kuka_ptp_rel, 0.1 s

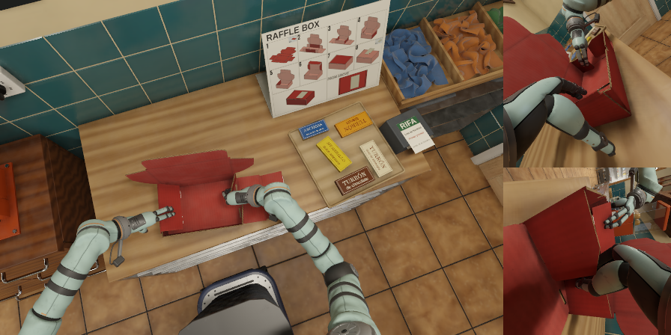R joints 18 22 -13 105 74 -77 -48, 482 -129 38, 51 7 -86, 10 98 14, 0, tips 14 35 104, 18 45 105, 4 41 105. L joints 42 48 -45 97 106 -60 -25, 464 111 59, 4 -19 -98, -23 95 -19, 81, tips 13 10 103, 17 -89 104, 3 -90 105. Torso joints 309. Base. Camera 256 -112 1010, 28 -10 -95, -33 -94 1

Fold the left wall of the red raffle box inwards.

L: PTP_REL {A1 1.00, A2 -1.41, A3 0.45, A4 -3.82, A5 5.07, A6 -3.77, A7 -5.38}
